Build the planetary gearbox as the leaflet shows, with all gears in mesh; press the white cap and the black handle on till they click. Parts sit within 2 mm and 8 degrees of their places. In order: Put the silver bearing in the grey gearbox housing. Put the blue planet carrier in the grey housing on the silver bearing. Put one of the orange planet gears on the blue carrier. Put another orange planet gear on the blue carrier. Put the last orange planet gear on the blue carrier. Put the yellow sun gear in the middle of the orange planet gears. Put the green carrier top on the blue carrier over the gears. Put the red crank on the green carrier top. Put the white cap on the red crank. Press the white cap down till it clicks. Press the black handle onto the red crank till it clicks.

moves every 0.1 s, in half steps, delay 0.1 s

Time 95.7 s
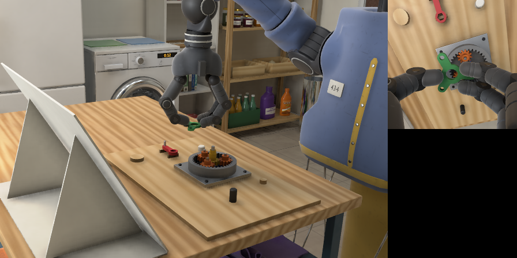C518 R502582508499600500598501520021t500475659i515519660m485519660e491468614

R534536493500512497500
R518536497499506498500
R510526500
R506512501
hold
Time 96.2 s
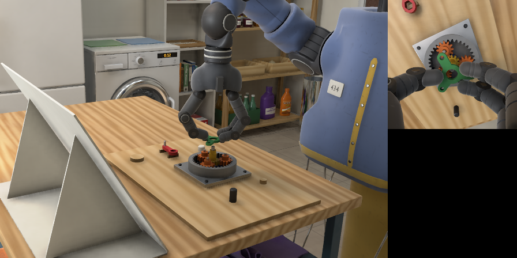C518 R511589506500600500600500510021t500475659i515519660m485519660e489472609

hold
hold
R502500499500502500500
R502502499501506502500
R502506499
R502508499
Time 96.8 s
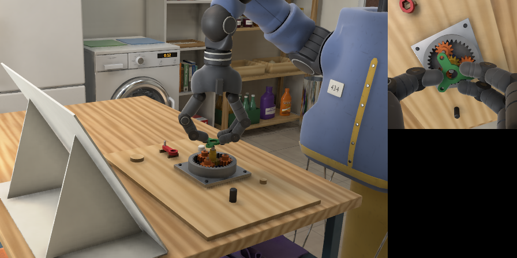C518 R511590506500600500600500508021t500475659i515519660m485519660e488473609

R503510500
R503510500
R503508500
R503506498
R503504498
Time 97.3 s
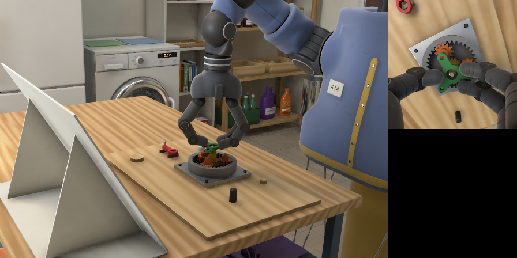C518 R511593506500600501600500507021t500475659i515519660m485519660e488475608

R502504499
R503504500
R503504500
R503504500
hold
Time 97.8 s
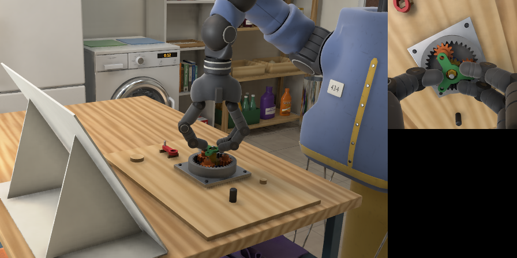C518 R511595506500600501600500507021t500475659i515519660m485519660e487476608

R503500498
R503500498
R504502499
R503502500
R503502500
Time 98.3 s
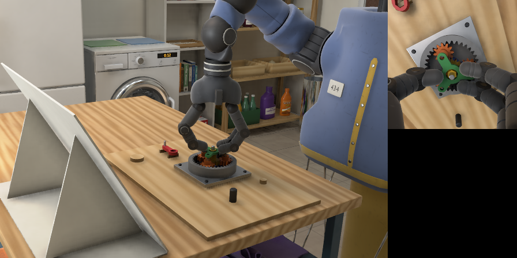C518 R511596506500600501600500507021t500475659i515519660m485519660e487476607

hold
R502502499
R502504499
R503504500
hold
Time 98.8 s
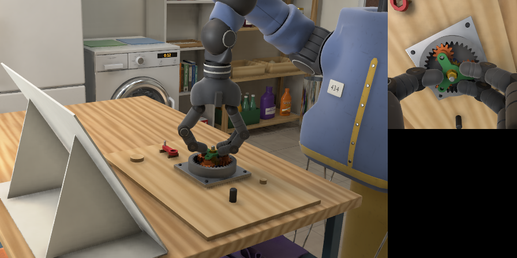C518 R511597506500600501600500507021t500475659i515519660m485519660e486477607

hold
R503498498t500505497m500496499
Rt500502499i500498499m500498500
Rt500499500i500501500m500501500
Rt500498500i500502500m500502500
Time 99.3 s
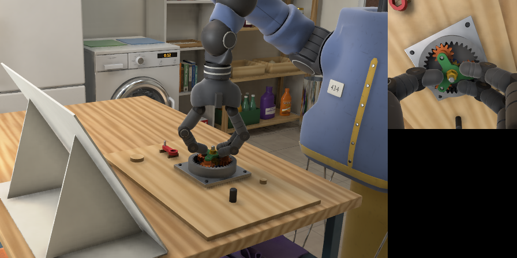C518 R511598506500600501600500507021t500475659i515519660m485519661e486477607

Rt500496500i500504500m500504500
Rt500494500i500507500m500508500
Rt500497500
hold
Rt500501500i500502500
